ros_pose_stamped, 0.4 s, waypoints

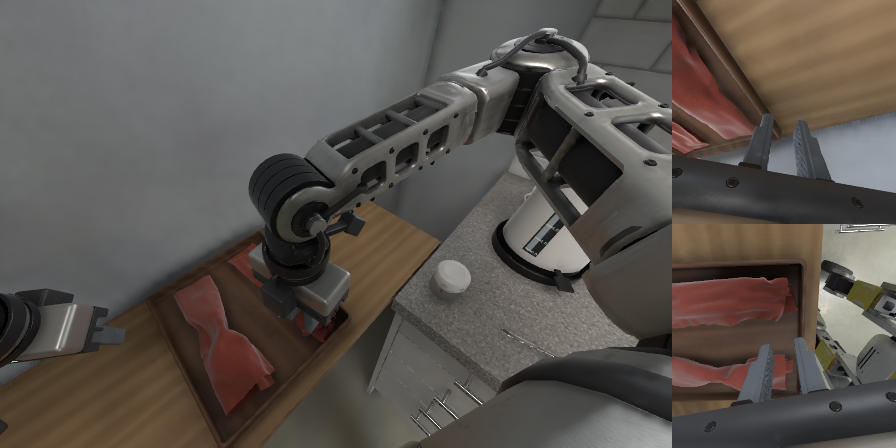R 280 -45 102, -2 7 -100, -83 -56 -2, 23. L 362 224 86, 31 -7 -95, 23 97 0, 23. Base. Head -22 45. Camera 115 -30 446, 66 -27 -71, -37 -93 0
right_pose: {position: {x: 0.2803, y: -0.0448, z: 0.1022}, orientation: {x: -0.884, y: 0.466, z: 0.026, w: 0.025}}
right_gripper: {position: 0.0235}
left_pose: {position: {x: 0.3621, y: 0.2240, z: 0.0858}, orientation: {x: 0.116, y: 0.980, z: -0.018, w: 0.161}}
left_gripper: {position: 0.0231}
base: {forward: 0.0000, left: 0.0000, turn_left: 0.000}
head: {pan: -0.384, tilt: 0.785}

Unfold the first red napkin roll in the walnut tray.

right_pose: {position: {x: 0.2738, y: -0.0377, z: 0.1007}, orientation: {x: -0.941, y: 0.338, z: 0.013, w: 0.027}}
left_pose: {position: {x: 0.3686, y: 0.2249, z: 0.0870}, orientation: {x: 0.035, y: 0.986, z: -0.005, w: 0.166}}
base: {forward: 0.0005, left: 0.0000, turn_left: 0.000}
head: {pan: -0.383, tilt: 0.785}
